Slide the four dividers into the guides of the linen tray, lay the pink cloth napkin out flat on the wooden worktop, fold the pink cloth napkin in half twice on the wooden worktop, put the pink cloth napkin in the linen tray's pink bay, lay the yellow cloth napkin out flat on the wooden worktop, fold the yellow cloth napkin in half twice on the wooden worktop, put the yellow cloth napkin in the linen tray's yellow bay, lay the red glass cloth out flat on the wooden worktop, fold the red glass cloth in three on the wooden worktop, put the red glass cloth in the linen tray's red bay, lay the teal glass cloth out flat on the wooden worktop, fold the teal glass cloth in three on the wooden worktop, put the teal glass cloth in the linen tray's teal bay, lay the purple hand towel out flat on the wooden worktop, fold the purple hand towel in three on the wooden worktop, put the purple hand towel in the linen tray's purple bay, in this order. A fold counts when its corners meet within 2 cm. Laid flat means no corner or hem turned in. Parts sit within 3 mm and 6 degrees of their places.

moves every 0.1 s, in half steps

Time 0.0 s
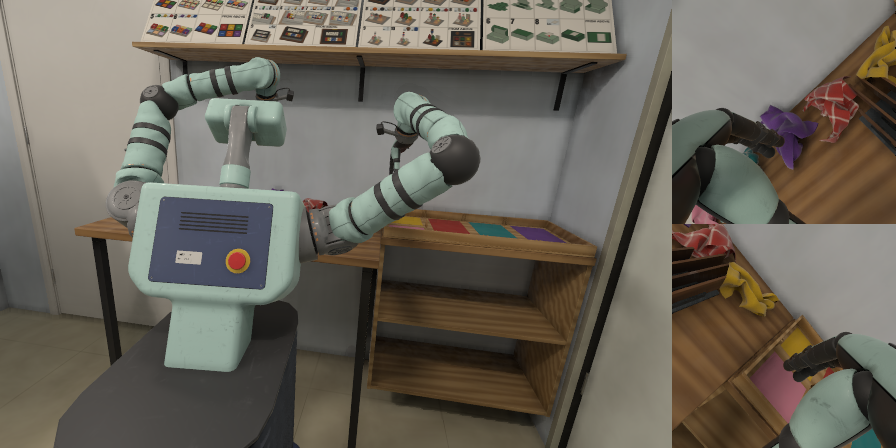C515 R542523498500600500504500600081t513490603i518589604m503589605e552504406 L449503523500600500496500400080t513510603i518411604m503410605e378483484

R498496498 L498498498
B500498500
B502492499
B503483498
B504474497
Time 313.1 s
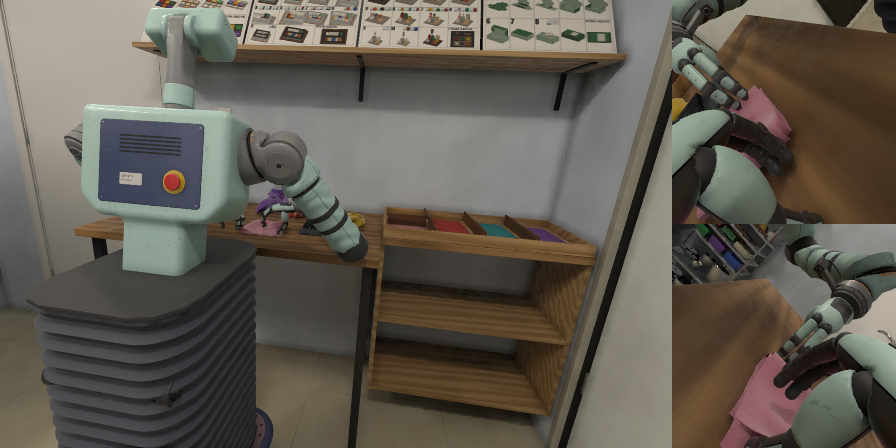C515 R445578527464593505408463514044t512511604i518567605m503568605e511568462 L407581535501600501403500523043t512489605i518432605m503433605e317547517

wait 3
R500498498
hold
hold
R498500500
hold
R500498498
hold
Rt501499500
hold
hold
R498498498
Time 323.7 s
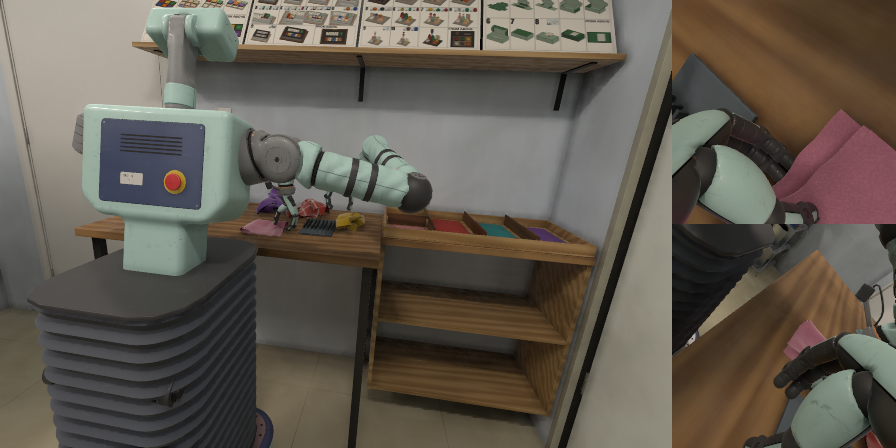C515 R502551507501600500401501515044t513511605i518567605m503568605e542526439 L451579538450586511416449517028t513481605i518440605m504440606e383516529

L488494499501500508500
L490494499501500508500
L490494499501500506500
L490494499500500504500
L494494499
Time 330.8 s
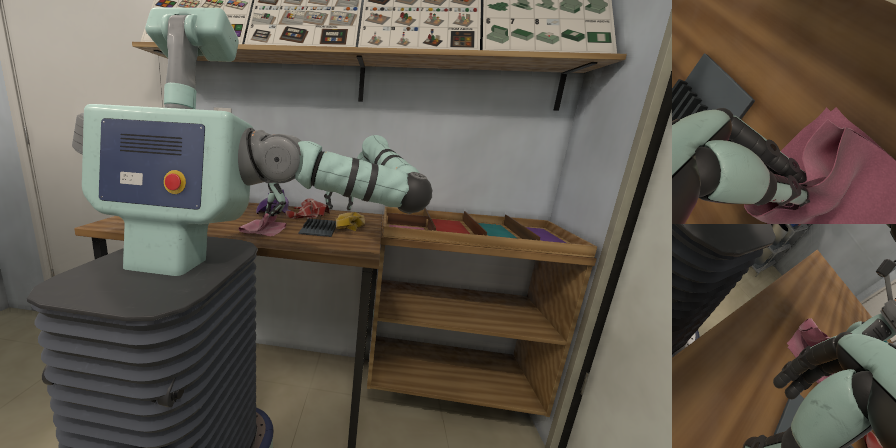C515 R502551507501600500401501515044t513511605i518567605m503568605e542526439 L441569539454588510413453517000t512466606i519458606m504460606e369510535

L498496498
hold
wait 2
L490486499498500496500
L482472498497500490500
L476464499498500486500
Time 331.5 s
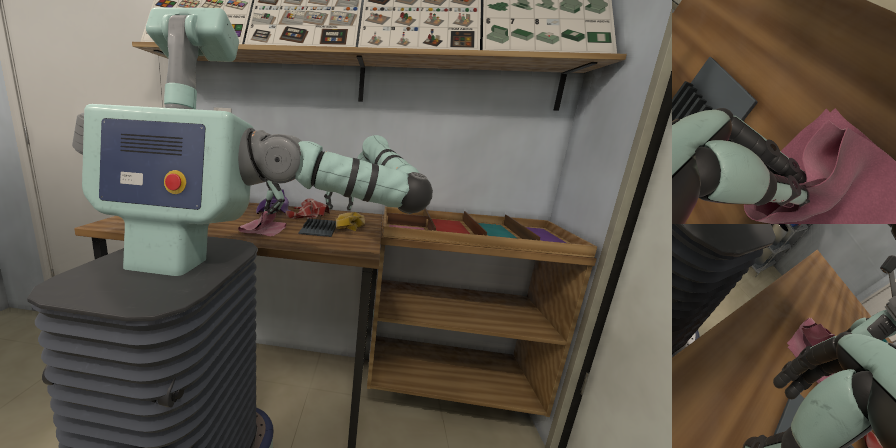C515 R503551507501600500401501515044t513511605i518567605m503568605e542526439 L439566539457590509412456518000t512466606i519458606m504460606e365510536

L472460501496500482500
L472454499496500480500
L474450499496500482500
L478448499496500484500
L482446500496500484500
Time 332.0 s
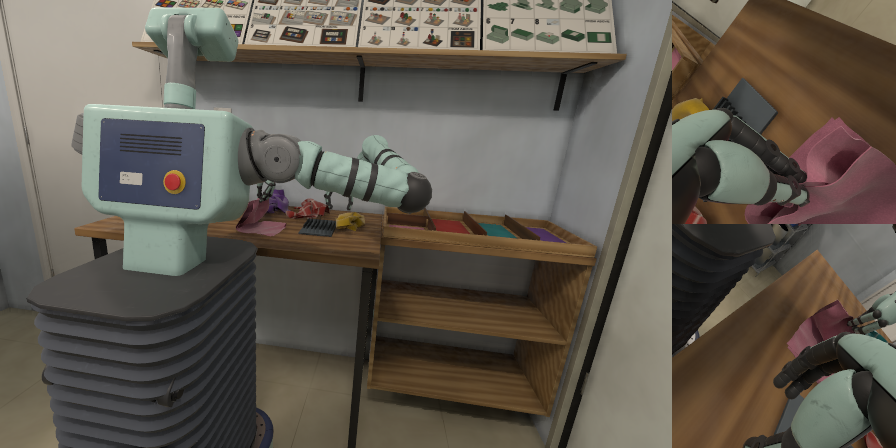C515 R502551507501600500401501515044t513511605i518567605m503568605e542526438 L433554539473596506406472519000t512466606i519458605m504460605e351507537

L488444499496500484500
L496444497496498486500
L499444494497498488500
L501444492497500488500
L503444492497500488500
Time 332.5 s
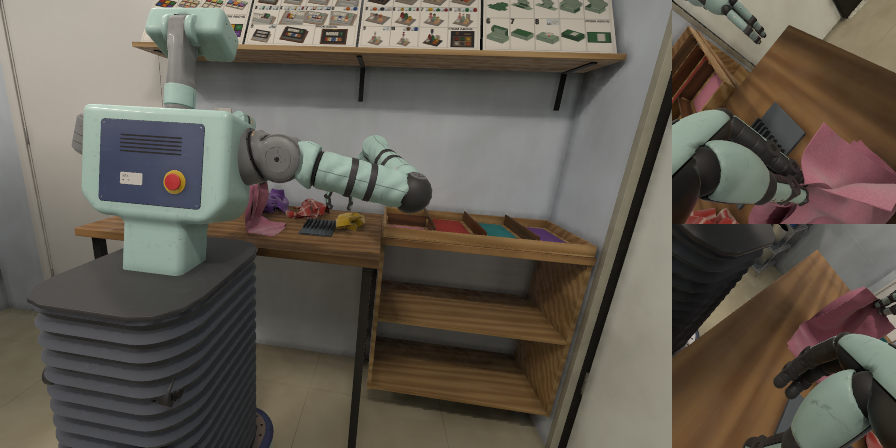C515 R502551507501600500401501515044t513511605i518567605m503568605e542526438 L432541539485599503403484519000t512466606i519459605m504460605e345503537

L505444491497498488500
L509446491499498490500
L513446490499498492500
L515448488499498492500
L516448486499496492500
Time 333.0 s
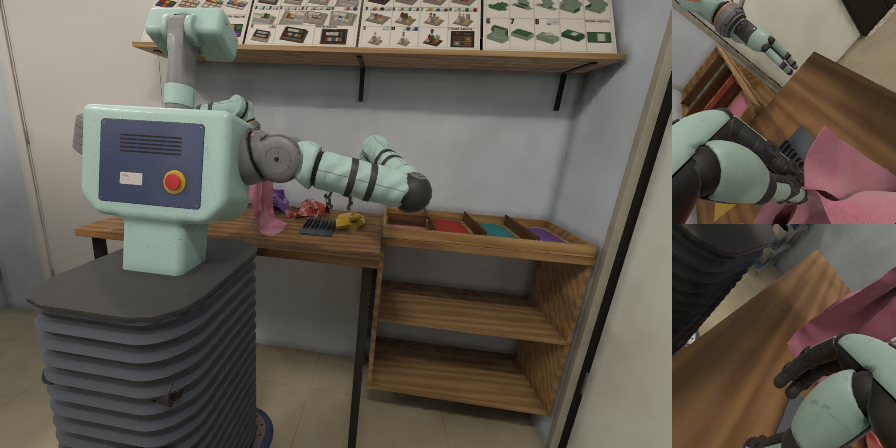C515 R502551507501600500401501515044t513511605i518567605m503568605e542526438 L436525536495600501402495517000t512464606i519461605m504460605e345496536

L517450490499496492500
L515452492499498492500
L513458492
L509466491500498496500
L505482493
